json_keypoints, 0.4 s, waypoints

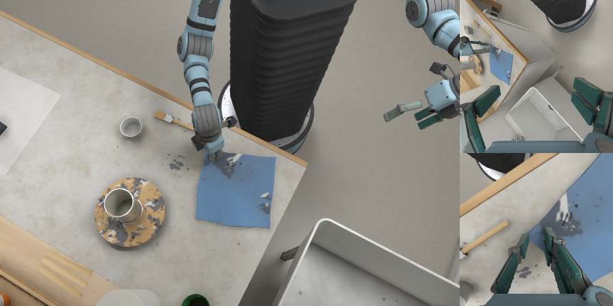R 409 -373 937, 0 0 -100, 96 29 0, 28. L 540 97 1136, -5 -50 -87, 9 86 -50, 120. Camera 800 -428 1998, -33 10 -94, 28 96 0
{"right": {"points": [409.5, -372.6, 1056.8, 386.1, -379.8, 936.9, 432.1, -366.1, 936.7]}, "left": {"points": [545.9, 156.4, 1239.9, 546.3, 157.2, 1101.0, 533.5, 36.5, 1170.7]}}

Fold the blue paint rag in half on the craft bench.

{"right": {"points": [408.1, -374.7, 1053.9, 384.7, -382.2, 934.0, 430.7, -368.5, 933.8]}, "left": {"points": [546.0, 156.4, 1239.9, 546.4, 157.2, 1101.0, 533.5, 36.6, 1170.8]}}
